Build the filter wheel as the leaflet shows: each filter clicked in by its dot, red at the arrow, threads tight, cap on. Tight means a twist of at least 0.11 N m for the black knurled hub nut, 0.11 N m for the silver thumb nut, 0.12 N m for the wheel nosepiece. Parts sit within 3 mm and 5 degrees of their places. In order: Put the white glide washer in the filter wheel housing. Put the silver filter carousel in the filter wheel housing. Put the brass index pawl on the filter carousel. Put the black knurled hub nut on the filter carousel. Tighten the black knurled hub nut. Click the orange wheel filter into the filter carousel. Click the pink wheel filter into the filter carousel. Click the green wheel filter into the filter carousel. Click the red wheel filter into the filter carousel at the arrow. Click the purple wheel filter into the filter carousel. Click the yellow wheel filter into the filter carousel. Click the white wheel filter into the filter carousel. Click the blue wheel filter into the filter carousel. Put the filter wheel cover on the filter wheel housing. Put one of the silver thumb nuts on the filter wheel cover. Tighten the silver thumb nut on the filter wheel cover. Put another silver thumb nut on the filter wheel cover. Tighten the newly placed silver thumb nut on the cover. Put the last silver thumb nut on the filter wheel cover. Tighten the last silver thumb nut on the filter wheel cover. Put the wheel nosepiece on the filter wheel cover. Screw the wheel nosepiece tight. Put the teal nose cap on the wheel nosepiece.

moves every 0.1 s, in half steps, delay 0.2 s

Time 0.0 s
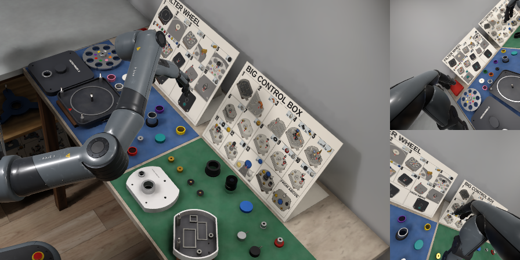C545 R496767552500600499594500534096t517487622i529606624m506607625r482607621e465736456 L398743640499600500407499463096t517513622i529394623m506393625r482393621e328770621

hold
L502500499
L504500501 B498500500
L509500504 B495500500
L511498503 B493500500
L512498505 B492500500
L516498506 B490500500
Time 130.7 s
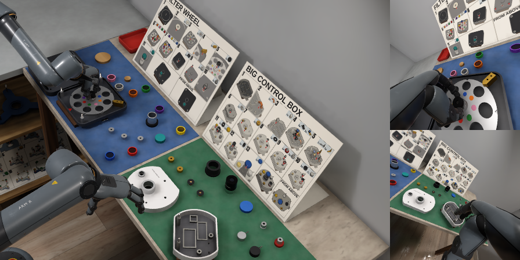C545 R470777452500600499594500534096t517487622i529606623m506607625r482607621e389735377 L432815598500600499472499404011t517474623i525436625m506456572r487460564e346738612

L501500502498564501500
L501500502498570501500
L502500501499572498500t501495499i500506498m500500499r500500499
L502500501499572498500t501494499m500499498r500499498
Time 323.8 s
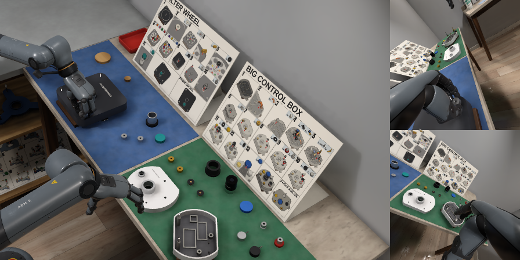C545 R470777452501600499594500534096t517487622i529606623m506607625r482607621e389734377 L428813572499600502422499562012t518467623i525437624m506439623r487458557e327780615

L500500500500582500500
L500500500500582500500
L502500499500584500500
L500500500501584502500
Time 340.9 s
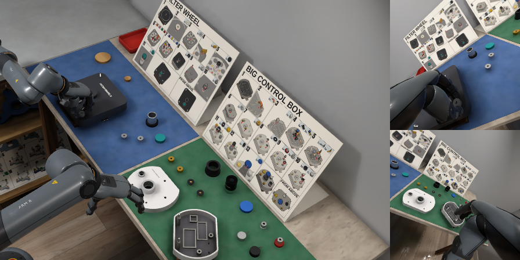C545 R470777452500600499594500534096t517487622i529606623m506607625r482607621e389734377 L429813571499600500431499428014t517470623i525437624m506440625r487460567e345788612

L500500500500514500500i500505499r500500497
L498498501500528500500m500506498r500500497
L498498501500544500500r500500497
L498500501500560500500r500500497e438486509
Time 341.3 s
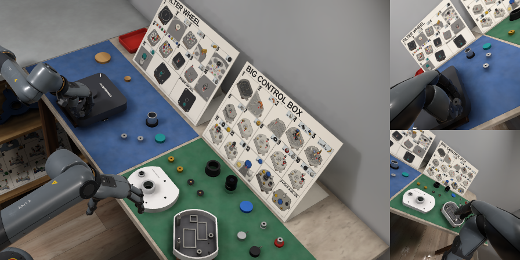C545 R470777451500600499594500534096t517487622i529606623m506607625r482607621e389734377 L428813570499600500426499433012t516467623i525438624m506440624r487460563e344787612

L498500501498576501500e427486506
L498500501498586501500r500499497
L500500500499592498500
L500500500499592498500
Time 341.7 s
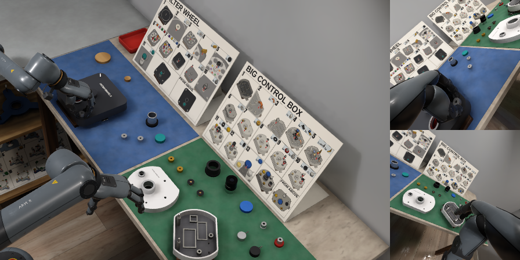C545 R470777452500600499594500534096t517487622i529606623m506607625r482607621e389734377 L428813571498600500403498476011t517467623i525437624m506441625r487460559e332784614

L499500498498590501500i500506498m500506497r500499499
L499500498498590501500e513496503
L498500501498590501500e533516499
L498500501500592500500
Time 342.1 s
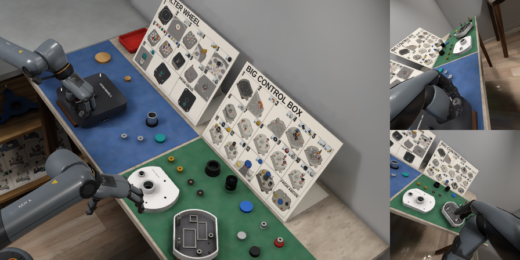C545 R470777452500600499594500534096t517487622i529606623m506607625r482607621e389734377 L428813571499600501409498542011t517467623i525437624m506441624r487458557e324776616

L500500500500592500500
L498500501500590500500
L498500501500590500500
L499498498501592502500
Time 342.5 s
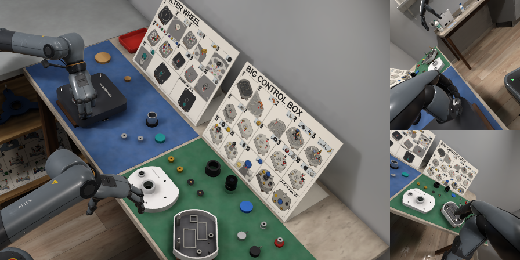C545 R470777451501600499594500534096t517487622i529606623m506607625r482607621e389734377 L429813572500600501456499590011t517467623i525437624m506441624r487458557e335781615

L499498498501590502500
L499498498500590500500e580486482
L499498498502592499500e571454488
L498498499502590499500e564434490
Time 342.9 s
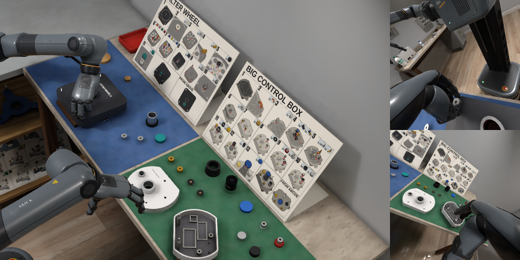C545 R470777452500600499594500534096t517487622i529606623m506607625r482607621e389734377 L429813572500600500523500597011t516467623i525438624m506441624r487458557e352784611

L498498499502588499500e556432486
L498498501502588499500e551432484
L498500501502576499500e541438484
L498500501500564500500e530442488
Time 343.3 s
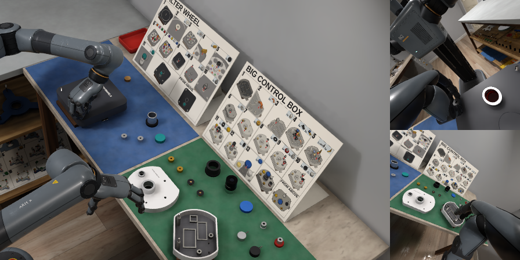C545 R470777452500600499594500534096t517487622i529606623m506607625r482607621e389734377 L430813571501600500579499561011t517468623i525438624m506441624r487458557e367773609

L499500502500544500500e520456490
L501500502500528500500e514472492
L498500501502514499500e507486496
hold
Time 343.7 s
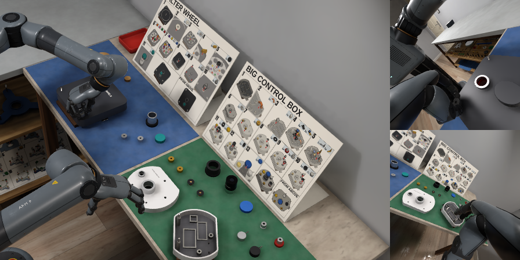C545 R470777451500600499594500534096t517487622i529606623m506607625r482607621e389734377 L430813571501600499597500523011t517468623i525438624m506441624r487458557e374761606

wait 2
Lt500492498i500503499m500503499r500499500
Lt500498500i500501500m500501500r500499500
Lt500501500i500499500m500499500r500501500
L501500502t500501500i500498500m500499500r500501500
Lt500501500i500498500m500498500
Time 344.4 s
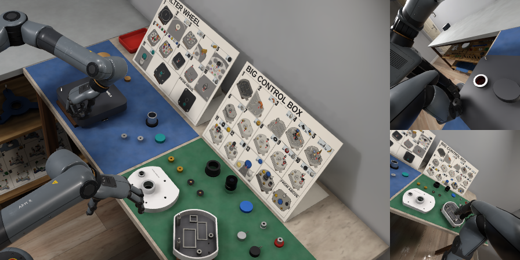C545 R470777451500600499594500534096t517487622i529606623m506607625r482607621e389733377 L430813571501600500598499519013t516469623i525438624m506441624r486457557e375759605

Lt500502500i500497500m500497500
Lt500505500i500495500m500492500r500500502
Lm500491500r500501505
Lm500495500r500502506
Lr500501506
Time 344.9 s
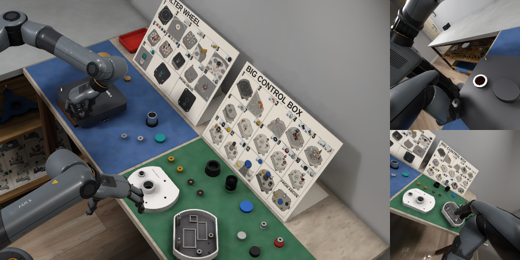C545 R470777452501600499594500534096t517487622i529606623m506607625r482607621e389733377 L430813571501600500598499519023t516473623i525433624m506434624r487458558e374759605

L500500500500498500500r500500505
L500500500500486500500e494490502
Re500506500 L500500500500472500500r500500502e490486507
L498498501500456500500
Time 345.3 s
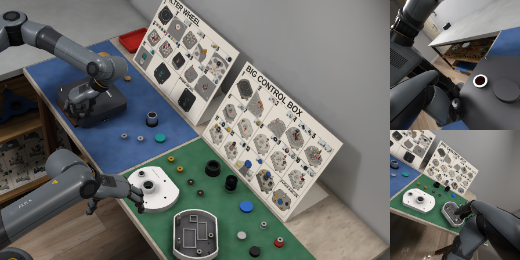C545 R470777452501600499594500534096t517487622i529606623m506607625r482607621e389733377 L430813571501600500598499521027t516475623i525432624m506431624r487460565e374759605

L498498501499440498500
L496502501498424499500
L499500502498414501500e449490527
Re500500500 L501498502500410500500e441484527
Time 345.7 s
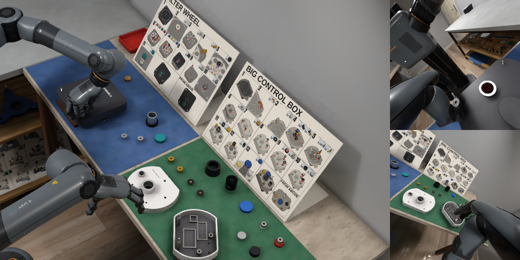C545 R470777451500600499594500534096t517487622i529606623m506607625r482607621e389734377 L430813571501600501583498556027t516475623i525432624m506431624r487460567e371757607

L498500501500410500500e430482526
L498500499498410499500e424484523
L500496500498410499500e420476518
L496500501500410500500e419474514
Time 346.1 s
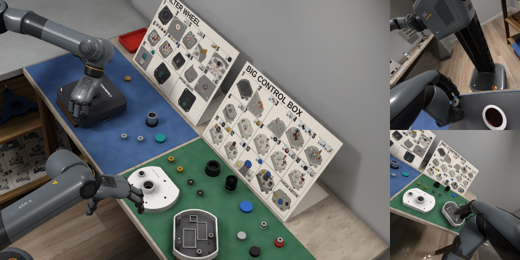C545 R470777452500600499594500534096t517487622i529606623m506607625r482607621e389734377 L429813572500600502530498595027t516475623i525432624m506431624r487460567e358755613

L498500501499410498500e419472508
L498500501499410498500e422470503
L498502501500410500500
L499502498499414498500
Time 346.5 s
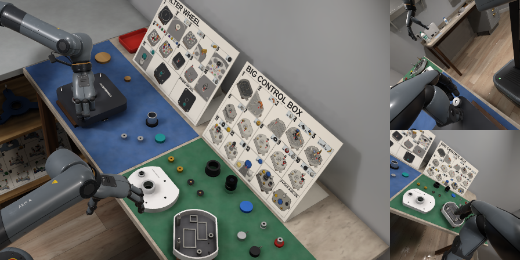C545 R470777452500600499594500534096t517487622i529606623m506607625r482607621e389734377 L429813572499600502463498593027t516475623i525431624m506431624r487460567e341749616

L499500496499420498500
L497498497499424498500
L499500496501424498500
L499500496501436498500
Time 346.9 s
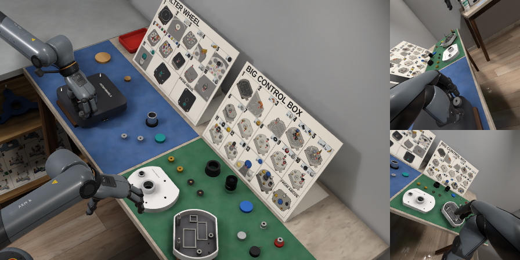C545 R470777452500600499594500534096t517487622i529606623m506607625r482607621e389733377 L428813572498600501415498553027t516475623i525431624m506431624r487460567e329745615

L499500496499458498500
L501500498499476498500
L501500498500482500500
L501502498502484499500e505518503
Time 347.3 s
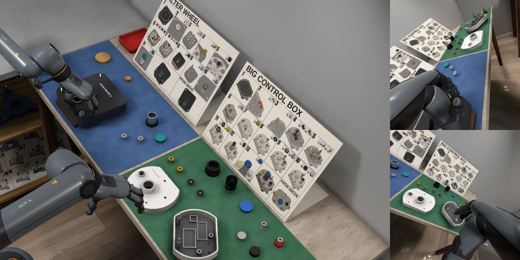C545 R470777451500600499594500534096t517487622i529606623m506607625r482607621e389733377 L428813571499600500401499515027t516475623i525431624m506431624r487460567e325745615

L501502498502484499500e502540508
L499500498500482500500e500558508
L498500501500482500500e498562509
L500500500500482500500e505562505
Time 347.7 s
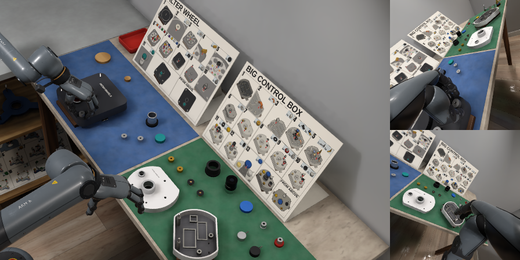C545 R470777451501600499594500534096t517487622i529606623m506607625r482607621e389734377 L429813571499600501400499502027t516475623i525431624m506431624r487460567e326750616

L501498502500482500500e507558502
L501500498500474500500e515586500
L500500500502454499500e533624491
L498502501500438500500e551618482
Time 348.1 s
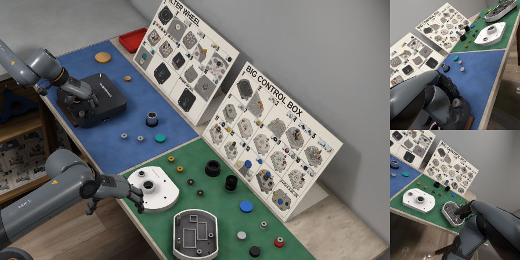C545 R470777452501600499594500534096t517487622i529606623m506607625r482607621e389734377 L429813571499600500401499488027t516475623i525431624m506431624r487460567e327763617

L500500500500434500500
L501500498502436501500
L501500496502448501500
L501500498502466501500
